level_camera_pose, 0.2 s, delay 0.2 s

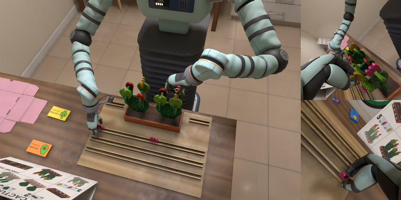R -274 881 466, 7 96 25, -25 26 -93, 21, tips 12 23 105, 18 56 105, 3 56 105. L 55 658 475, 0 100 -1, 97 0 -25, 4, tips 12 -30 104, 17 -47 105, 3 -48 105. Base. Camera 934, -5 83 56, 100 6 0
R431720366507596525475526407021t500500500i500500500m500500500 L514665369500600499597500475004t500500500i500500500m500500500 B500500500

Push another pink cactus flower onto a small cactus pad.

R431723366507597525475526407006t500507500i500494501m500494501 L514668369498600499597502475000t500497499i500503499m500500499
